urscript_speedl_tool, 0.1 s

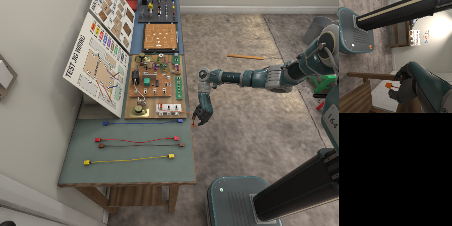R 150 845 544, -52 76 -40, 54 -7 -84, 17, tips 15 25 124, 15 69 126, 6 43 74, -10 40 66, -21 39 59. Base. Camera 1550, 1 82 57, 100 -1 0

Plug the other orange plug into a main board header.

speedl(in_tool([-0.009, 0.002, 0.024, -0.02, 0.14, 0.00]), a=5)
rq_move(212)
set_thumb([0.000, 0.000, 0.000])
set_index([0.000, 0.000, 0.000])
set_middle([0.000, 0.000, 0.000])
set_ring([0.000, 0.000, 0.000])
set_little([0.000, 0.000, 0.000])
set_base([0.000, 0.000, 0.00])
